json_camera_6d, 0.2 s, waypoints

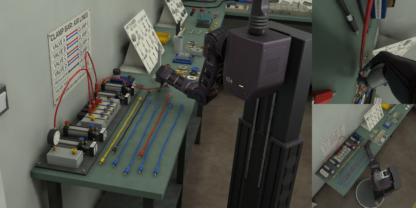R 58 -98 2211, 54 40 74, -67 -33 66, 1, tips 13 30 104, 13 51 105, 5 38 52, -8 35 47, -17 32 46. Base. Camera 924, 3 -89 -45
{"arm": {"position": [0.058, -0.098, 2.211], "rotation": [-0.508, 0.857, -0.093, -0.674, -0.327, 0.662], "gripper": 0.001, "thumb": [0.013, 0.030, 0.104], "index": [0.013, 0.051, 0.105], "middle": [0.005, 0.038, 0.052], "ring": [-0.008, 0.035, 0.047], "little": [-0.017, 0.032, 0.046]}, "base": [0.000, 0.000, 0.000]}

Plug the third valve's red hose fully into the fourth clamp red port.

{"arm": {"position": [0.056, -0.104, 2.210], "rotation": [-0.538, 0.837, -0.099, -0.679, -0.361, 0.639], "gripper": 0.000, "thumb": [0.014, 0.049, 0.096], "index": [0.016, 0.032, 0.097], "middle": [0.005, 0.038, 0.052], "ring": [-0.008, 0.035, 0.047], "little": [-0.017, 0.032, 0.046]}, "base": [0.000, 0.000, 0.000]}
